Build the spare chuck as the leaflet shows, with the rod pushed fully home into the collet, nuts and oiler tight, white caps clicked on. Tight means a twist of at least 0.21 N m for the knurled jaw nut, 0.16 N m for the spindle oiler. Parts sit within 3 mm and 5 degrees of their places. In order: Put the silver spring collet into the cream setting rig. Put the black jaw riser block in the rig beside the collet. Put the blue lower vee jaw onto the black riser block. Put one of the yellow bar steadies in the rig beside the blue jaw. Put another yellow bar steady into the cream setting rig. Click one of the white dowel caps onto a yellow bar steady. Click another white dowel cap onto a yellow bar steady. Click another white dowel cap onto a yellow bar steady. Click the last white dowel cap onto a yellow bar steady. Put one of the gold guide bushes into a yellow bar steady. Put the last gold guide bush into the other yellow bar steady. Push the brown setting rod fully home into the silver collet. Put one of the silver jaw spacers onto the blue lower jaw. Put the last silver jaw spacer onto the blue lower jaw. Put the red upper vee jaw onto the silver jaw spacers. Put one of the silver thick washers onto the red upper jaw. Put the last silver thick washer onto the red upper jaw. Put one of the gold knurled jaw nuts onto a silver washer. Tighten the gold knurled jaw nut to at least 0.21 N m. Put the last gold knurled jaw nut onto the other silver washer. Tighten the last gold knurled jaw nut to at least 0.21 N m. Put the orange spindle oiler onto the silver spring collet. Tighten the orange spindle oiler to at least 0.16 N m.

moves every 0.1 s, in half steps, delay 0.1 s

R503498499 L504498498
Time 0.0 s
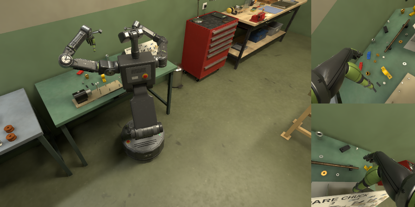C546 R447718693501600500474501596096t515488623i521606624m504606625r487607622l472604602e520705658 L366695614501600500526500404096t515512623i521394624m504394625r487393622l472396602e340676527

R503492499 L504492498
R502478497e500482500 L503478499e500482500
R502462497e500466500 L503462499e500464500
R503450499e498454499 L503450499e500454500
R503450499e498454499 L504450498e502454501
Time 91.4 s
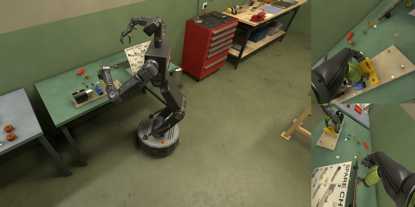C546 R430711668500600500405500468047t515516624i521578625m504578625r488578621l472580609e519684704 L387762578500600500562500421042t515482624i524426625m506425625r490457555l478458551e429728488

hold
hold
hold
L502498500
L502502502502500498500
L503506504
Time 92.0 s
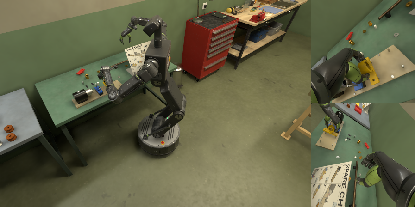C546 R430711668500600500405500468047t515516624i521578625m504578625r488578621l472580609e519684704 L387763578500600500562500421042t515482624i524426625m506425625r490457555l478458551e429728488

L500506502
L502506500
L502508498
L502508498502502500500
L502508498
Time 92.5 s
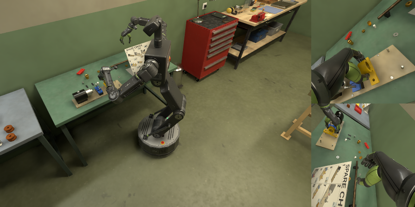C546 R430711668500600500405500468047t515516624i521578625m504578625r488578621l472580609e519684704 L387765579501600501561500421042t515482624i524426625m506425625r490457555l478458551e429729489

L502508498500500500500
L502508498
L502508498
L502508498
L502508498
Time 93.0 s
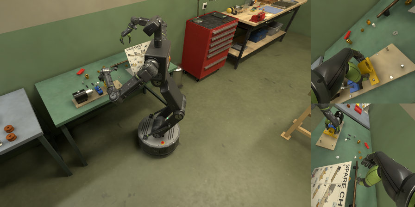C546 R430711668500600500405500468047t515516624i521578625m504578625r488578621l472580609e519684704 L387769579501600501561500421042t515482624i524426625m506425625r490457555l478458551e430731489

L502506498
L502506498
L502508498
L502506498
hold
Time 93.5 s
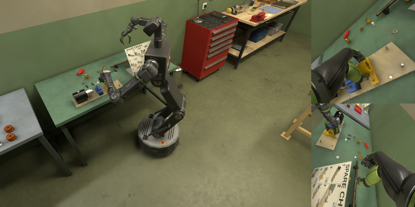C546 R430711668500600500405500468047t515516624i521578625m504578625r488578621l472580609e519684704 L387772579501600501561500421042t515482624i524426625m506425625r490457555l478458551e431732489

hold
L502500498t500486498i499507499m500506499
Lt500501500i500501500m500501500
Lt500502500i500498500m500498500
Lt500504500i500496500m500496500
Lt500506500i500493500m500493500r500501502l500501501
Lt500505500r500504503l501502505
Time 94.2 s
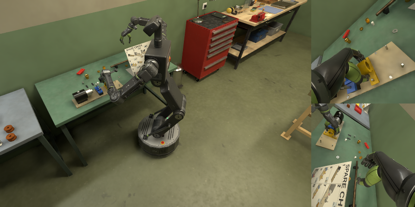C546 R430711668500600500405500468047t515516624i521578625m504578625r488578621l472580609e519684704 L387772579501600501561500421052t515487624i523421625m506421625r490457556l478459551e431732489

Lt500502500r500501505l500501504
Lr500501504l500501503
L502480498t500499500r500500506l500501504
L503452495l501501504
L505430483500498500500r500500504
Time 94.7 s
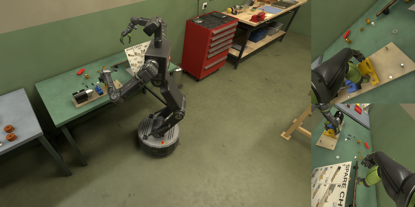C546 R430711668500600500405500468047t515516624i521578625m504578625r488578621l472580609e519684704 L387767579501600501561500421057t515489624i523418625m506417625r490460564l478461558e430730488

L510424459500496500500
L512424438500496500500l500500501
L516426426500496500500
L517426419500494500500
L517428419498494500500
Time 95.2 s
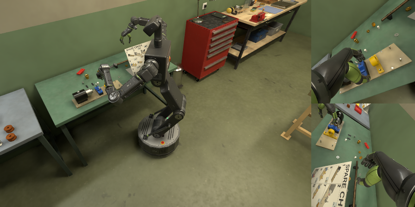C546 R430710668500600500405500468047t515516624i521578625m504578625r488578621l472580609e519684704 L389747562501600502565501424056t515489624i523418625m506417625r490460566l478461560e432720475

L517430421498494500500
L517432419500494498500
L516432415500494498500e537450440
L516434415498494500500e542450443
L518438413498494500500e548454446
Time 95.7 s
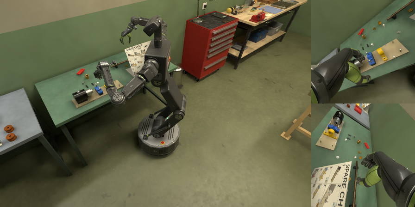C546 R430710668500600500405500468047t515516624i521578625m504578625r488578621l472580609e519684704 L393728540500600501569501428056t515489624i523418625m506417625r490460566l478461560e442708459

L517442411500494498500
L519444411500492498500
L519442411498492500500
L517448419498494500500
L514458434500496500500
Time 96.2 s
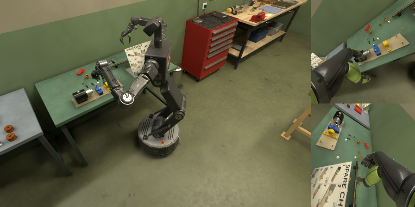C546 R430710667500600500405500468047t515516624i521578625m504578625r488578621l472580609e519684704 L397713516500600500574500433056t515489624i523418625m506417625r490460566l478461560e458696446

L510474457500496498500
L505488483
L502496498500500500500
hold
hold
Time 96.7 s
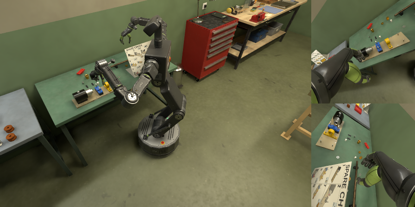C546 R430711668500600500405500468047t515516624i521578625m504578625r488578621l472580609e519684704 L398710511500600500575500434056t515489624i523418625m506417625r490460566l478461560e463693444

Rt500499500i500501500
Rt500494501i501508501m501504501r500494498l500499500
Rt500484501i502518501m501513501r500478488l503484497
Rt500477499i502520500m502522501r502463465l506464482
Rt500480497i502518497m502522499r503470456l506462460
Ri501510498r502487461l502480459
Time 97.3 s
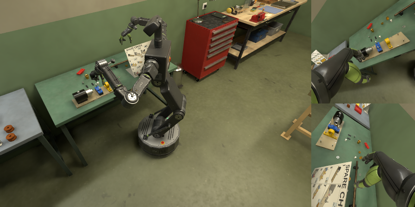C546 R430710667500600500405500468096t515491624i524603625m506603626r490539580l479539579e519684704 L398710511500600500575500434056t515489624i523418625m506417625r490460566l478461560e463693444

Rl501496472
Rt500498500m500502500r500502494
Rr500500498l501500498
Rr500500499l500500498
hold
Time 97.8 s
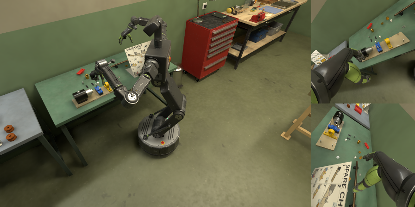C546 R430710667500600500405500468096t515488623i524605624m506606625r490540567l479539561e519684704 L398710511500600500575500434056t515489624i523418625m506417625r490460566l478461560e463693444

B495495499
B485485497
B476477495
B474475494
B479480495
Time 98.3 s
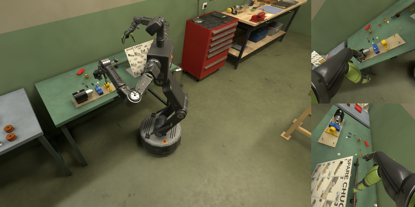C546 R445710677499600500405499470096t515488623i524605624m506606625r490540566l478539560e532685710 L410709520500600500574500433056t515489624i523418625m506417625r490460566l478461560e471693451

B490490497
hold
hold
hold
L507496503
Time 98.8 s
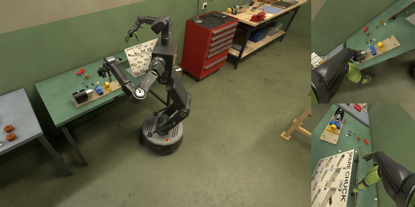C546 R443711676501600501405501470096t515488623i524605624m506606626r490540566l478539560e534683712 L408711520501600501574500433056t515489624i523418625m506417625r490460566l478461560e473693453

hold
hold
hold
hold
hold
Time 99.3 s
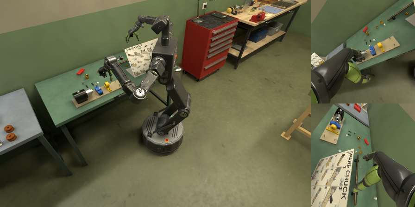C546 R445710678500600500405500470096t515488623i524605624m506606626r490540566l478539560e534684712 L411710521500600500574500433056t515489624i523418625m506417625r490460566l478461560e473693453

R513514524500502500500t500505501i500495501m500494500
R534528552500504500500t500511501i500488501m500488500
R546538572500506500500t500513501i500487501m500489500
R550544581500506500500t500511500i500490500m500489500
R551548583500506500500t500508501i500498500m500496500r500501499
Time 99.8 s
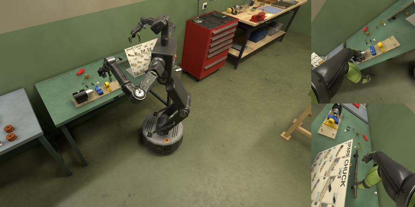C546 R453719692500600500404500474075t515502625i524591626m506593626r490540566l478539560e546692710 L410710521500600500574500433056t515489624i523418625m506417625r490460566l478461560e474693453

R548550582500508500500t500503500i500498500m500496500
R546550580500508500500t500509500i500497500m500496500l500500499e547540480
R545552578502506500500t501518499i499492500m500491499r500500497l501500497e541534481
R545554576502506500500t500502500i500499500m500498500r500500501l501500500e537524482
R547556576500506500500t500491500i500502500m500503500l500500501e531520483
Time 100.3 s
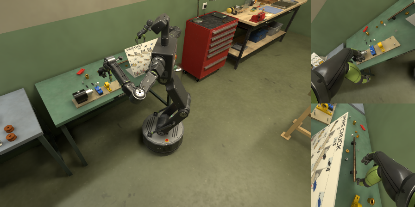C546 R467735716500600500402500481056t515514625i523586626m506585625r490540565l479539558e560702705 L410710521500600500574500433056t515489624i523418625m506417625r490460566l478461560e473693453

R547556576500506500500e525518484
R545560576502506500500e521518485
R542562573502506500500
R542562571502506500500
R544562572502506500500
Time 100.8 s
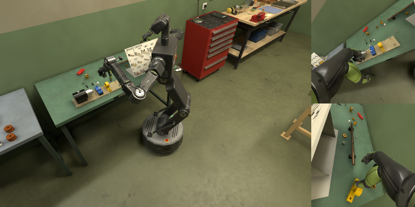C546 R478751734500600500401500485069t515505625i523588626m506589625r490541566l478539559e564705702 L410710521500600500574500433056t515489624i523418625m506417625r490460566l478461560e473693453

R542560571500506500500
R535550560500506500500
R526536546e490510502
R515518523502502500500
R505504505
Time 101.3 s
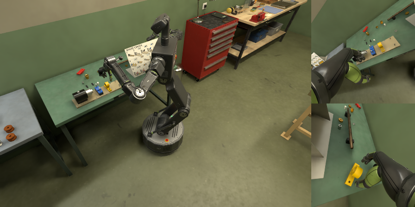C546 R486763749500600500401500489069t515505625i523588626m506589625r490541566l478539559e562707703 L410710521500600500574500433056t515489624i523418625m506417625r490460566l478461560e473693453

hold
hold
hold
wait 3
R499498496
hold
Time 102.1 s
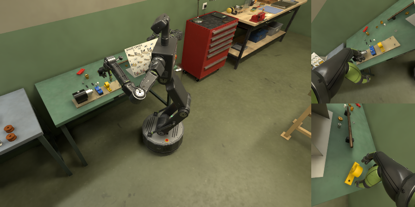C546 R486763749500600500401500490069t515505625i523588626m506589625r490541566l478539559e562707703 L410710521500600500574500433056t515489624i523418625m506417625r490460566l478461560e473693453

hold
hold
R489522496
R483546496
R487552497
R496546499
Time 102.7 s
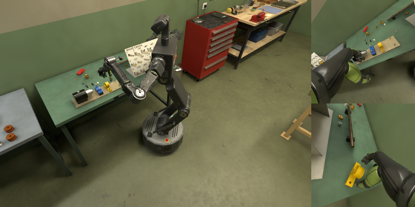C546 R484771748500600500401500489069t515505625i523588626m506589625r490541566l478539559e560707704 L410710521500600500574500433056t515489624i523418625m506417625r490460566l478461560e473693453

R500526500
hold
hold
Rt500504500i500497500m500495500
hold
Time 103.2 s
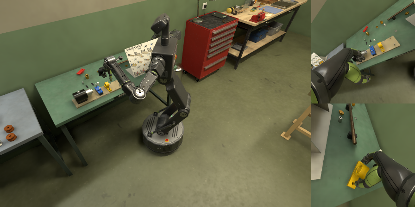C546 R484775748500600500401500490067t515505625i523588626m506588625r490541566l478539559e559707704 L410710521500600500574500433056t515489624i523418625m506417625r490460566l478461560e473693453

Ri500497500m500495500
Rt500503500i500497500m500495500
Rt500503500i500497500m500495500
Rt500503500i500496500m500495500
Rt500504500i500496500m500495500
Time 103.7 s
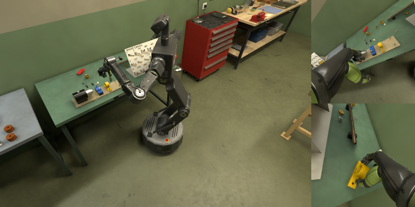C546 R484775748500600500401500490055t515511625i523582626m506579625r490541566l478539559e559707704 L410710521500600500574500433056t515489624i523418625m506417625r490460566l478461560e473693453

Ri500496500m500495500
Rt500504500i500495500m500495500
Rt500504500i500495500m500501500
Rt500504500i500494500m500502500
Rt499500500i500494500
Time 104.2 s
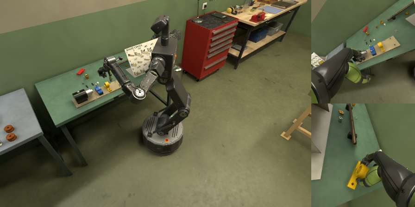C546 R484775748500600500401500490046t515515625i523576626m506576626r490541566l478539559e559707704 L410710521500600500574500433056t515489624i523418625m506417625r490460566l478461560e473693453

Rt500504499i500497499m500497499
Rt501515497i500493498m500492498r500500497l501500498
Rt502525495i499489497m500488497
Rt502526494i499487497m500488497r500500497l501500497
Rt502526494i498486497m500487497r500500497
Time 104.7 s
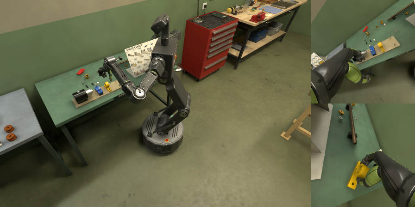C546 R484775748500600500401500490042t515517624i524574625m506574625r490540563l479539557e559707704 L410710521500600500574500433056t515489624i523418625m506417625r490460566l478461560e473693453

Rt502526494l501500498
Rr500500497l500500498
Ri499486497r500500497l500500498
R499494496
Rr500501497l500501498
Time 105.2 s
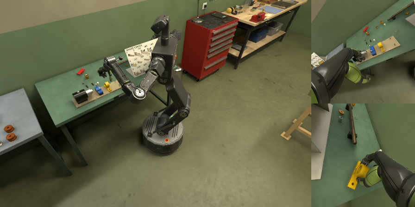C546 R484775748500600500401500490042t515517624i524573625m507574625r491540559l479539554e559707704 L410710521500600500574500433056t515489624i523418625m506417625r490460566l478461560e473693453

hold
hold
R502462498t502527494m499488496r499501499l500501499
R502428498
R502404498
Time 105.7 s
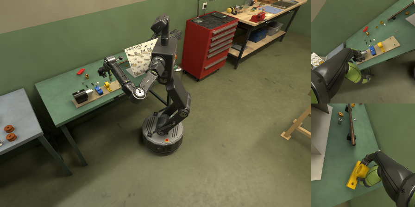C546 R484768748500600500401500490042t515517624i524573625m506574625r490542557l478541552e561706704 L410710521500600500574500433056t515489624i523418625m506417625r490460566l478461560e473693453

R502392498r500501499l500501499e508492498
R501388496
R501388496498500500500
R502388498
R502388498
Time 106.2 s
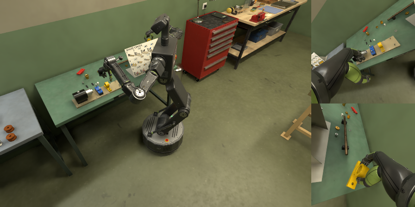C546 R484738748500600500401500490041t515517624i524573625m506574625r490543556l478542551e561703704 L410710521500600500574500433056t515489624i523418625m506417625r490460566l478461560e473693453

R499386496
R499388494e470482515
R494392483500502500500e468484515
R484398465500506500500
R470422439500510498500
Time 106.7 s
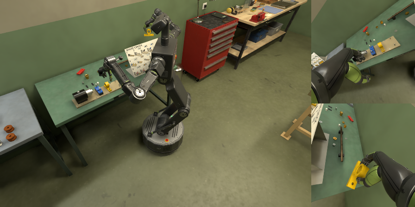C546 R482710745499600500400500492041t515517624i524573625m506574625r490543556l478542551e555697707 L410710521500600500574500433056t515489624i523418625m506417625r490460566l478461560e473693453

R462448418500514500500
R455472407500518500500
R453488404500518500500
R452496402498518500500
R452496402498518500500e481494506
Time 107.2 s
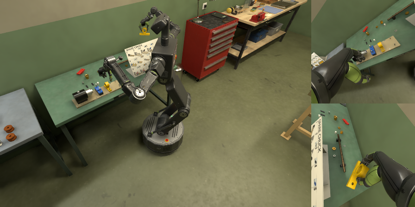C546 R470703720500600500400500508041t515517624i524573625m506574625r490543556l478542551e555696708 L410710521500600500574500433056t515489624i523418625m506417625r490460566l478461560e473693453

R452496402498518500500
R452496402498518500500
R452498402498518500500
R450496402500518502500
R452494402500520500500
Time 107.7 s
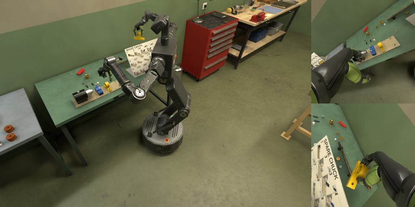C546 R455703691500600501404500526041t515517624i524573625m506574625r490543556l478542551e544689711 L410710521500600500574500433056t515489624i523418625m506417625r490460566l478461560e473693453

R452496402498520500500
R452496402498518500500
R452496402498518500500e398442493
R453496404500518500500t503527494e392438482
R458494409500518502500e394442472
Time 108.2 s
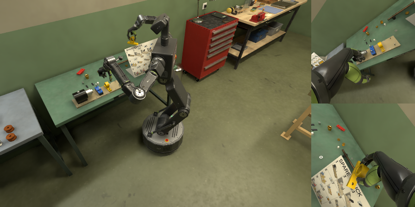C546 R442703667500600500409500541041t516517624i524573625m506574625r490543556l478542551e517674710 L410710521500600500574500433056t515489624i523418625m506417625r490460566l478461560e473693453

R475496442e436464479
R494496481498504500500
R505496503
hold
hold
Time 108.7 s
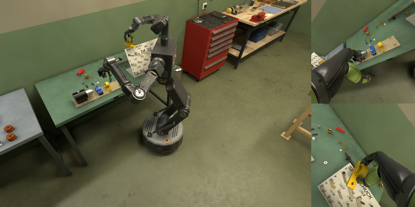C546 R439703660500600500411500546041t516517624i524574625m506574625r490543556l478542551e509669708 L410710521500600500574500433056t515489624i523418625m506417625r490460566l478461560e474693453

hold
R500498500
R502498502
R505498503
hold
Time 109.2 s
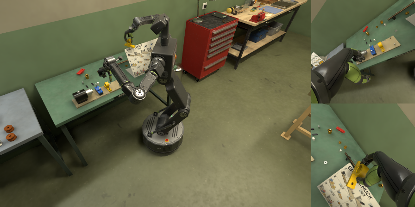C546 R439703660500600500411500546041t516517624i524574625m506574625r490543556l478542551e509669708 L410710521500600500574500433056t515489624i523418625m506417625r490460566l478461560e473693453

hold
hold
R481498457502508500500
R459498415502516500500
R449498396502518500500e384446429
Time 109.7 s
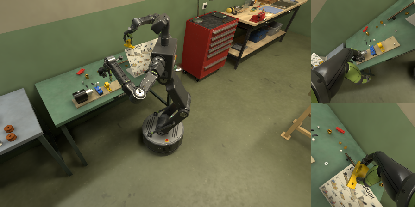C546 R433703649500600500415500552041t516517624i524574625m506573625r490543556l478542551e498665702 L410710521500600500574500433056t515489624i523418625m506417625r490460566l478461560e473693453

R451496398500518500500e395454420
R456494399500518500500e403462412
R457496403500518500500e410470405
R457498405498518502500e427464397
R455498407498518502500e442462392
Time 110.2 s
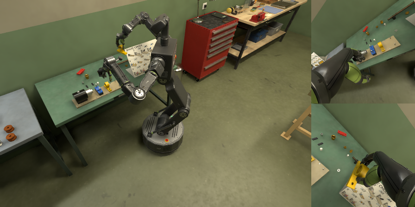C546 R421703624500600501424500565041t516517624i524574625m506573625r490543556l478542551e472654677 L410710521500600500574500433056t515489624i523418625m506417625r490460566l478461560e474693453

R455496407500518502500t501527494m500488496e445476389
R455500405500518500500e447494389
R458516409498516500500e452510392
R462536418498516502500e458524401
R473562440498512502500e464538426
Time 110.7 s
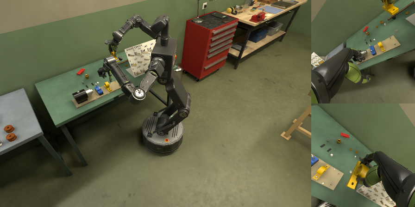C546 R408708599500600501436500577041t516517624i524573625m507574625r490543556l478542551e459653648 L410710521500600500574500433056t515489624i523418625m506417625r490460566l478461560e473693453

R485586466500506502500e464560457
R496600489e468574484
R502604502498502500500e473580500
R505604505e476586501
R505604503e482586504
